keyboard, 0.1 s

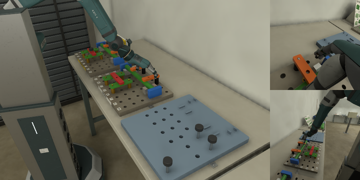R 30 566 1038, 21 91 34, 83 1 -55, 96, tips 15 -12 123, 24 105 125, 6 106 126. Base. Camera 1529, -3 54 84, 100 6 0

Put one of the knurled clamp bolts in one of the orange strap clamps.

B -2 0 0.2
